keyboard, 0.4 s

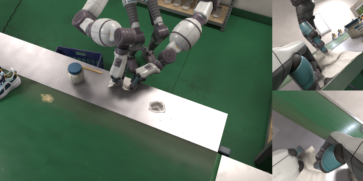R -37 1130 911, 7 99 15, -46 16 -87, 0, tips 20 48 154, 25 65 155, 9 56 78. L 26 1177 899, -45 79 -42, 57 62 54, 0, tips 30 -54 100, 26 -59 153, 8 -54 93. Camera 1997, 3 80 60, 100 -4 0

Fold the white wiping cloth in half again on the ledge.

R> d19 f20 w37 k3 e1 j2 L> index 0 0 1
